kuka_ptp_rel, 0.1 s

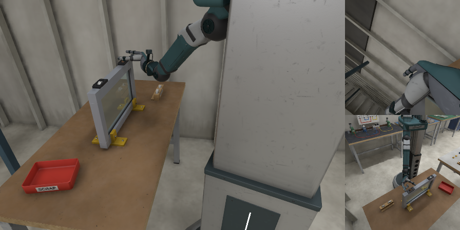R joints -70 133 4 -52 94, 280 695 1028, -29 95 12, 96 29 0, 63, tips 15 -6 124, 16 100 125, 6 43 74. Torso joints 994. Base. Camera -565 20 1343, 76 38 -53, 44 -90 -2

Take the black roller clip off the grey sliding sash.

PTP_REL {A1 -0.01, A2 -0.20, A3 0.39, A4 0.00, A5 -0.30}
GRIP(61.9)
SET_thumb({thumb_x 0.0, thumb_y 1.6, thumb_z 0.0})
SET_index({index_x 0.0, index_y -1.9, index_z 0.0})
